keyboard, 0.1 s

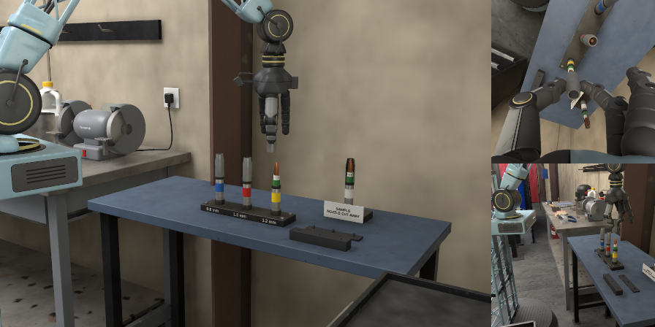R 72 205 1372, 0 100 3, 13 -3 99, 18, tips 0 -22 175, 30 98 175, 0 19 178, -30 95 176. Camera 449, 0 20 98, 100 0 0

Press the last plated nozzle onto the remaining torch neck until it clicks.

> d3 f6 s1 x15
